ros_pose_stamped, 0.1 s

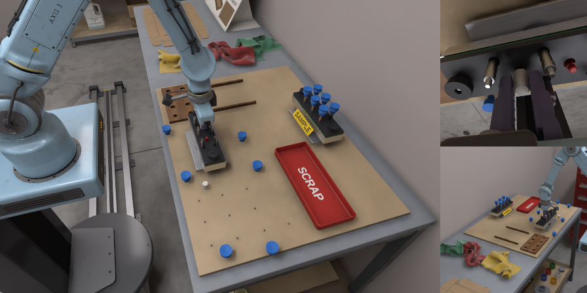R 486 28 101, 0 0 -100, 0 -100 0, 15. Base. Camera 368 -617 683, 18 66 -73, 96 -27 -2
pose: {position: {x: 0.4858, y: 0.0285, z: 0.1009}, orientation: {x: -1.000, y: 0.000, z: 0.001, w: 0.001}}
gripper: {position: 0.0149}
base: {forward: 0.0000, left: 0.0000, turn_left: 0.000}

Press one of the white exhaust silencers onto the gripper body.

pose: {position: {x: 0.4867, y: 0.0287, z: 0.1009}, orientation: {x: -1.000, y: -0.001, z: 0.000, w: 0.002}}
gripper: {position: 0.0290}
base: {forward: 0.0000, left: -0.0002, turn_left: 0.000}
